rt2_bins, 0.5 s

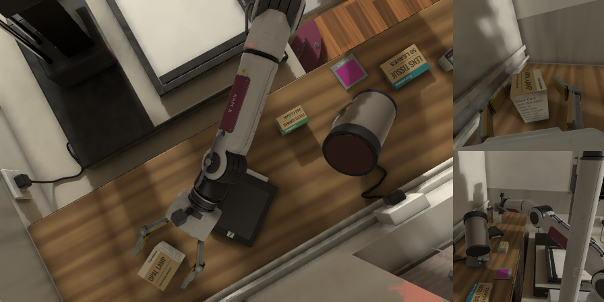R 778 598 1060, 82 44 -36, 47 -88 0, 115. Camera 582 522 1975, -6 -9 -99, -87 49 1

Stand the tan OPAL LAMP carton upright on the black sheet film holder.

0 127 128 119 126 130 128 51
